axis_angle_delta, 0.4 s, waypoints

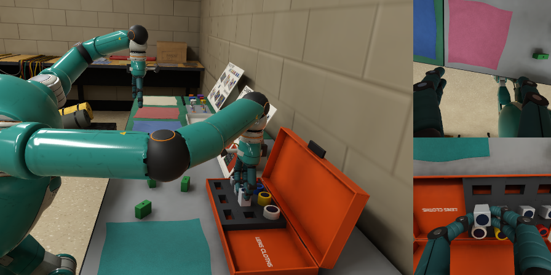R 638 -194 99, -1 0 -100, 10 100 0, 25, tips 0 -21 145, 12 21 146, -12 21 146. L 401 328 231, -1 0 -100, 0 -100 0, 126, tips 0 75 145, 12 -74 147, -12 -74 147. Base. Camera 314 -893 518, 27 90 -34, 96 -27 5

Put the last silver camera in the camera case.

right position: 1.7 -0.8 -1.5; rotation: -0.06 -0.12 -0.99 2.3; gripper: 1.0; thumb: 0.0 0.7 -0.2; index: 0.0 -0.5 -0.2; middle: 0.0 -0.6 -0.1
left position: 0.0 0.0 0.0
